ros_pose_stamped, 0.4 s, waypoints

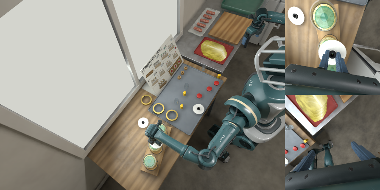R 379 -335 286, 0 0 -100, -17 -99 0, 110. L 275 638 201, 0 -1 -100, -98 -21 0, 20. Base. Camera -50 750 1400, 47 -18 -87, -60 -78 -16
right_pose: {position: {x: 0.3789, y: -0.3348, z: 0.2855}, orientation: {x: -0.996, y: 0.085, z: -0.001, w: 0.001}}
right_gripper: {position: 0.1100}
left_pose: {position: {x: 0.2746, y: 0.6383, z: 0.2010}, orientation: {x: 0.779, y: -0.627, z: 0.002, w: 0.004}}
left_gripper: {position: 0.0203}
base: {forward: 0.0000, left: 0.0000, turn_left: 0.000}

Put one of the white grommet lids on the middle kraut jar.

right_pose: {position: {x: 0.3787, y: -0.3350, z: 0.2854}, orientation: {x: -0.996, y: 0.085, z: -0.001, w: 0.001}}
left_pose: {position: {x: 0.2846, y: 0.6511, z: 0.1904}, orientation: {x: 0.779, y: -0.627, z: -0.001, w: 0.000}}
left_gripper: {position: 0.0105}
base: {forward: -0.0001, left: 0.0001, turn_left: 0.000}
